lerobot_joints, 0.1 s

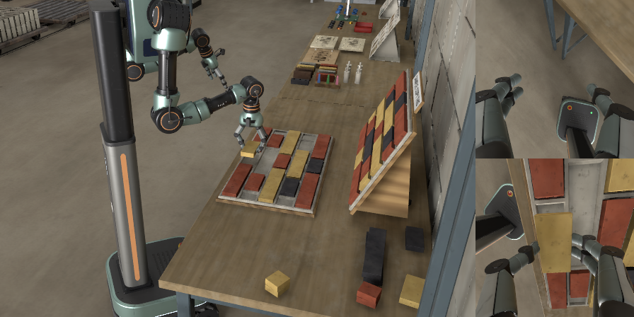R joints -13 3 119 3 -106 40, 343 -246 937, 1 0 -100, 78 -62 0, 43, tips 0 -30 145, 12 30 146, -12 30 146. L joints -16 9 132 -1 -92 102, 400 291 1010, 39 14 -91, 16 -98 -8, 102, tips 0 60 146, 12 -59 147, -12 -59 147. Torso joints 879. Base. Camera -294 -1780 1791, 31 82 -48, 94 -35 0
{"right_j1.pos": -12.6, "right_j2.pos": 2.8, "right_j3.pos": 119.3, "right_j4.pos": 3.1, "right_j5.pos": -106.2, "right_j6.pos": 39.8, "right_grip.pos": 34, "right_thumb_x.pos": 0.0, "right_thumb_y.pos": -30.0, "right_thumb_z.pos": 144.5, "right_index_x.pos": 11.5, "right_index_y.pos": 30.4, "right_index_z.pos": 146.2, "right_middle_x.pos": -11.5, "right_middle_y.pos": 30.4, "right_middle_z.pos": 146.3, "left_j1.pos": -16.4, "left_j2.pos": 8.9, "left_j3.pos": 131.9, "left_j4.pos": -1.2, "left_j5.pos": -92.4, "left_j6.pos": 102.0, "left_grip.pos": 81, "left_thumb_x.pos": 0.0, "left_thumb_y.pos": 59.8, "left_thumb_z.pos": 145.8, "left_index_x.pos": 11.5, "left_index_y.pos": -59.3, "left_index_z.pos": 146.7, "left_middle_x.pos": -11.5, "left_middle_y.pos": -58.8, "left_middle_z.pos": 146.7, "t1.pos": 879.4, "forward.pos": 0.0, "left.pos": 0.0, "turn_left.pos": 0.0}

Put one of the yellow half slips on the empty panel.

{"right_j1.pos": -13.4, "right_j2.pos": -0.9, "right_j3.pos": 115.6, "right_j4.pos": -0.5, "right_j5.pos": -101.8, "right_j6.pos": 37.1, "right_grip.pos": 23, "right_thumb_x.pos": 0.0, "right_thumb_y.pos": -1.6, "right_thumb_z.pos": 133.9, "right_index_x.pos": 11.5, "right_index_y.pos": 7.6, "right_index_z.pos": 139.3, "right_middle_x.pos": -11.5, "right_middle_y.pos": 6.6, "right_middle_z.pos": 139.3, "left_j1.pos": -16.4, "left_j2.pos": 8.6, "left_j3.pos": 131.9, "left_j4.pos": -1.4, "left_j5.pos": -92.4, "left_j6.pos": 101.8, "left_grip.pos": 81, "left_thumb_x.pos": 0.0, "left_thumb_y.pos": 59.3, "left_thumb_z.pos": 145.4, "left_index_x.pos": 11.5, "left_index_y.pos": -58.9, "left_index_z.pos": 146.7, "left_middle_x.pos": -11.5, "left_middle_y.pos": -59.4, "left_middle_z.pos": 147.2, "t1.pos": 879.5, "forward.pos": 0.0, "left.pos": 0.0, "turn_left.pos": 0.0}
